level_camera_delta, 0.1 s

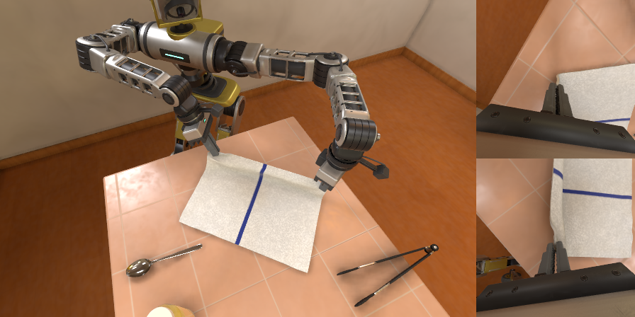R -79 561 430, 39 90 -21, -10 -19 -98, 6. L 226 560 307, 0 100 0, -67 0 -74, 4. Camera 628, -1 81 58, 100 2 0

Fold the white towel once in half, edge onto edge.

R487480468501520495502 L486479466500477500502
